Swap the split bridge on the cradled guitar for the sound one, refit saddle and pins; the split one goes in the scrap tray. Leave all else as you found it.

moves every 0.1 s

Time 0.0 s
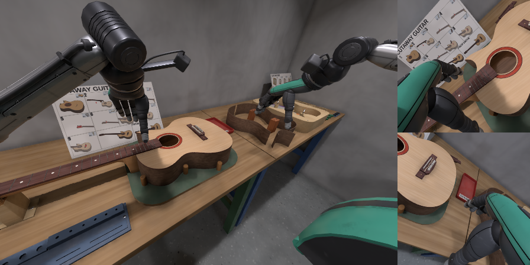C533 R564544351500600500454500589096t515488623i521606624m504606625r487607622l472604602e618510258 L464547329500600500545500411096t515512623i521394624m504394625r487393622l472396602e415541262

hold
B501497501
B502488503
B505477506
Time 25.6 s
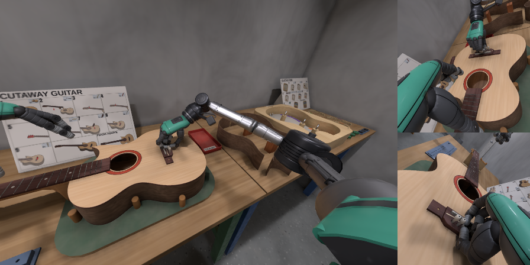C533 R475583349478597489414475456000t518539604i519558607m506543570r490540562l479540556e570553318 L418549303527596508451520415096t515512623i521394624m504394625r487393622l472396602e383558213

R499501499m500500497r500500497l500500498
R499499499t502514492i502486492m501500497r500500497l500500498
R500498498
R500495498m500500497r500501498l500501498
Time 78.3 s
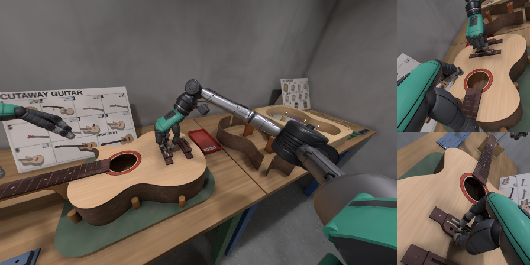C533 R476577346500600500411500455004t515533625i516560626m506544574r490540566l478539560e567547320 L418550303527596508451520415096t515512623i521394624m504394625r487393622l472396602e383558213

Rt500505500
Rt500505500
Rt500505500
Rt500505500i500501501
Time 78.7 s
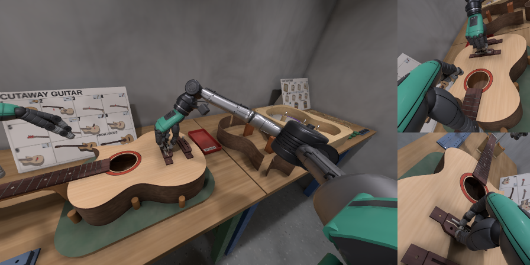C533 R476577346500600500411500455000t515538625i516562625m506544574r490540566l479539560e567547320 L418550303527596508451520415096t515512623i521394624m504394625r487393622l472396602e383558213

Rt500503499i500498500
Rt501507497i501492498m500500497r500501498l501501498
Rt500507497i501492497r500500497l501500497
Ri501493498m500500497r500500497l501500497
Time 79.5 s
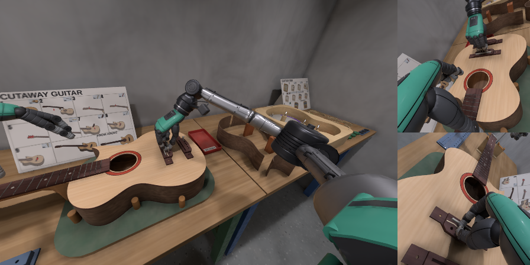C533 R476577346500600500411500455000t515542624i516560625m507544569r491540561l479539555e567547320 L418550303527596508451520415096t515512623i521394624m504394625r487393622l472396602e383558213

hold
Rm500500497r499501498l500501498
hold
hold
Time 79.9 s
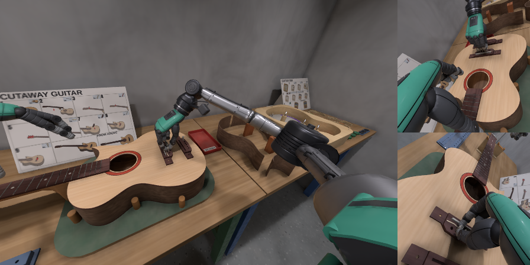C533 R477577346500600500411500455000t515541624i516560625m507544565r490541558l479540553e567547320 L418550303527596508451520415096t515512623i521394624m504394625r487393622l472396602e383558213

R500498499t502507498r500502499l500501499
R500495499
R500491499
R500487500
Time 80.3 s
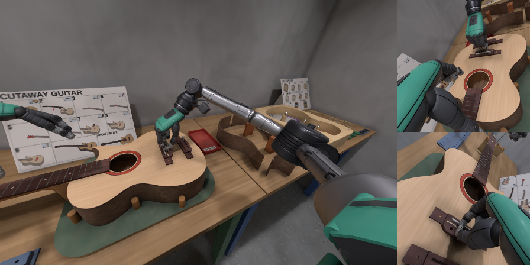C533 R477575346500600500411500455000t516542624i516559625m507544565r490543557l478541552e567547320 L418550303527596507451520415096t515512623i521394624m504394625r487393622l472396602e383558213

R502485501t500506498
R506487503
R512492511
R500500500t499497501i499502501m500499510r500498509l501498508
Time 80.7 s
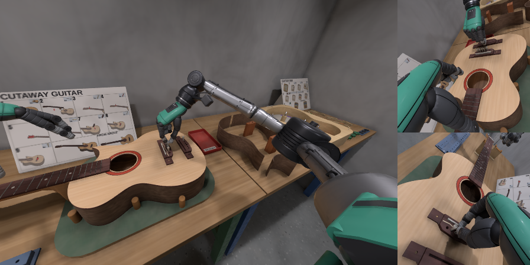C533 R479570348500600500411500454000t516545623i516557624m507544565r490543557l478541552e567545320 L418550303527596508451520415096t515512623i521394624m504394625r487393622l472396602e383558213

Rt500498501i500500501
Rt500499501i500499501
Ri500497501
Ri500496500
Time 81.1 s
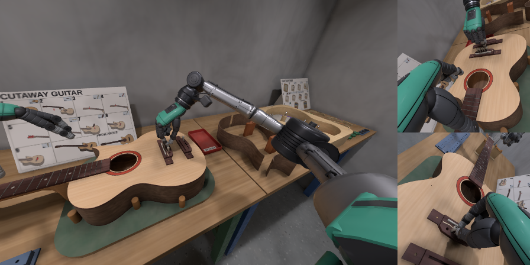C533 R478571346500600500411500455000t515543624i516557626m507543574r490541566l479539560e567546320 L418550303527596508451520415096t515512623i521394624m504394625r487393622l472396602e383558213

Rt500497500
Rt500490500i500505499
Rt500488500i499508500
Ri499508500
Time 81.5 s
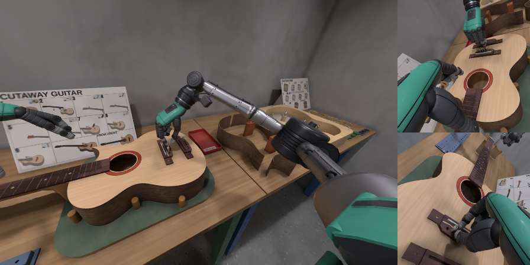C533 R478571346500600500411500455002t515535624i516559625m507543575r490541566l479539560e567546320 L418550303527596508451520415096t515512623i521394624m504394625r487393622l472396602e383558213

hold
hold
hold
R500497500
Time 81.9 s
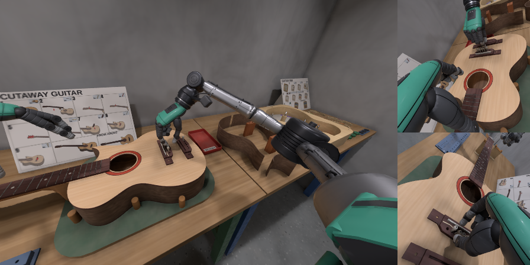C533 R478571346500600500411500455008t515530624i515563625m507543575r490541566l479539560e567546320 L418550303527596508451520415096t515512623i521394624m504394625r487393622l472396602e383558213

R500493500
R500489499
R500487499
R499492499
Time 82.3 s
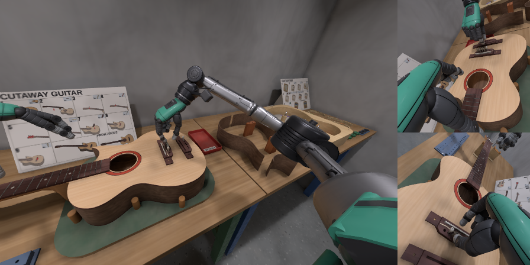C533 R478567346500600500411500454008t515530624i515563625m507543575r490541566l479539560e566544320 L418550303527596508451520415096t515512623i521394624m504394625r487393622l472396602e383558213

R499501498
R499511497
R498516496
R498517497
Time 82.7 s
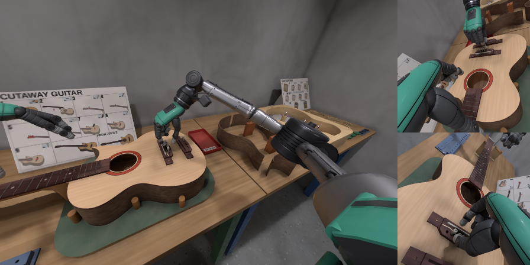C533 R477571345500600500411500454008t515530624i515563625m507543575r490541566l479539560e567546320 L418550303527596508451520415096t515512623i521394624m504394625r487393622l472396602e383558213

R500515499
R500512500
R500509500
R500505499
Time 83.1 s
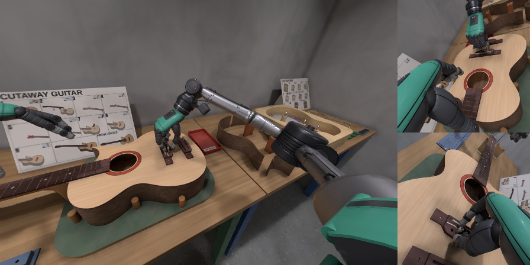C533 R477576345500600500411500455008t515530624i515563625m507543575r490541566l479539560e567548320 L418550303527596508451520415096t515512623i521394624m504394625r487393622l472396602e383558213

hold
hold
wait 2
R499500501
hold
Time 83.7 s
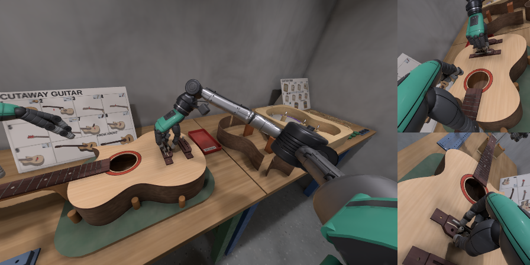C533 R476576345500600500411500455008t515530624i515563625m507543575r490541566l479539560e567548320 L418550303527596508451520415096t515512623i521394624m504394625r487393622l472396602e383558213

R499499500
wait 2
R500500500
Rt500503500i500497500
Rt500505500i501495500
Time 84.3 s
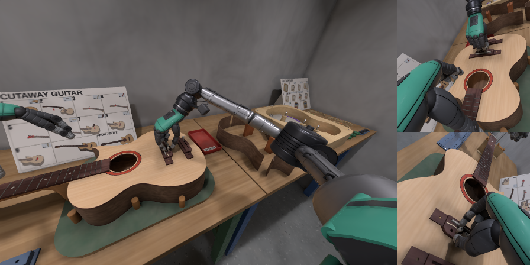C533 R476576345500600500411500455007t515531624i515563625m507543575r490541566l479539560e567548320 L418550303527596508451520415096t515512623i521394624m504394625r487393622l472396602e383558213

Rt500505500
Rt500505500i501495500
Rt500505500i500495500
Rt500505500i500495500
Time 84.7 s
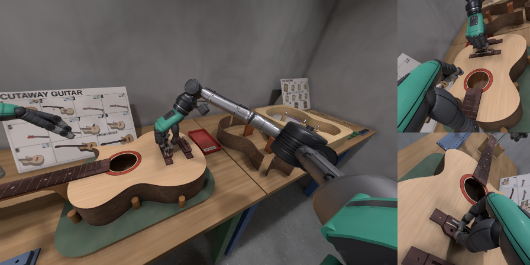C533 R476576345500600500411500455000t515536625i516557626m507543575r490541566l479539560e567548320 L418550303527596508451520415096t515512623i521394624m504394625r487393622l472396602e383558213

Rt500503499i500497499m500500499
Rt500507497i501493497m500500497r500500498l500500498
Rt501509496i502491496r500500497
Rm500500497r500500497l500500497
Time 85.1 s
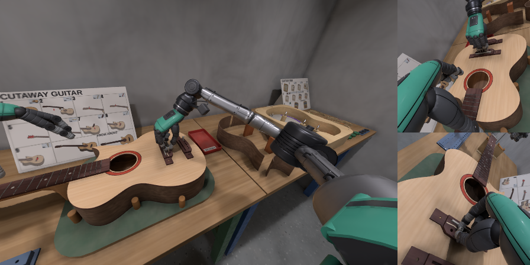C533 R476576345500600500411500455000t515537624i516556625m507543572r490541564l479539558e567548320 L418550303527596508451520415096t515512623i521394624m504394625r487393622l472396602e383558213

Rt501510497i502490497m500500497r500500497
Rm500500497r500500497l501500498
Rm500500497r500500497l501501498
hold
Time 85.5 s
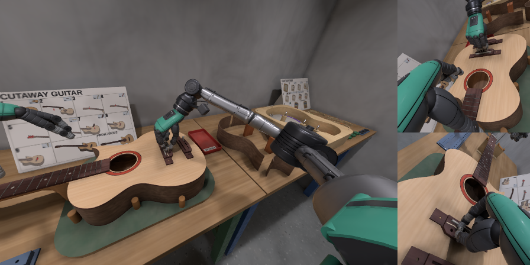C533 R476576345500600500411500455000t515537624i517556626m507544568r490541560l479540555e567548320 L418550303527596508451520415096t515512623i521394624m504394625r487393622l472396602e383558213

Rm500500497r500501497l500500498
R500499500
R501497501m500500497r500501497l500500498
R501495501
